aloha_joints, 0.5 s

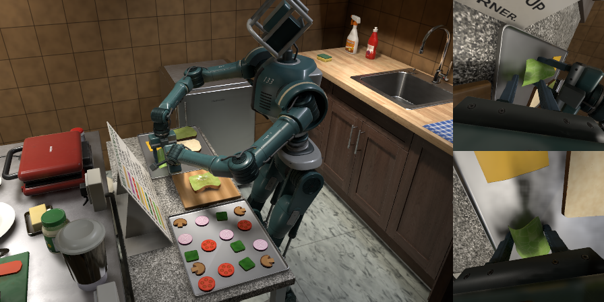R joints 78 22 -95 75 -98 78 136, 524 -101 16, 0 0 -100, -99 -15 0, 61. L joints 66 30 -86 83 -75 38 -137, 512 -20 43, 11 -76 -64, 9 -63 77, 40. Torso joints 455. Base. Camera 601 1332 915, -21 -83 -52, -97 24 0
[1.145, 0.523, -1.497, 1.454, -1.309, 0.669, -2.397, 0.36, 1.368, 0.388, -1.664, 1.317, -1.712, 1.361, 2.376, 0.56, 0.455, 0.000, 0.000, 0.000]

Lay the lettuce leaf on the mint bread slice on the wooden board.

[1.146, 0.446, -1.511, 1.400, -1.337, 0.649, -2.365, 0.36, 1.366, 0.387, -1.666, 1.315, -1.714, 1.357, 2.376, 0.51, 0.455, 0.000, 0.000, 0.000]
